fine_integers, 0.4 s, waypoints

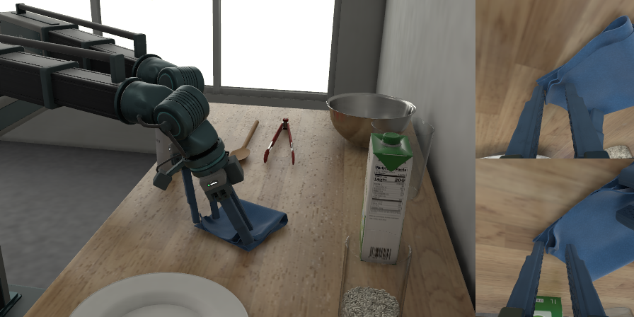R 785 -400 26, 41 15 -90, -20 98 7, 25. L 702 -356 24, 26 -32 -91, 87 48 8, 25. Camera 916 -1172 488, -17 91 -39, 98 19 1
78505,-40041,2566,-2507,26941,1568,2546,70222,-35574,2371,14068,23454,-1979,2469

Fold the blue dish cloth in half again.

78825,-41671,2551,-2509,26935,1566,3646,68714,-36416,2366,14047,23421,-1990,3569
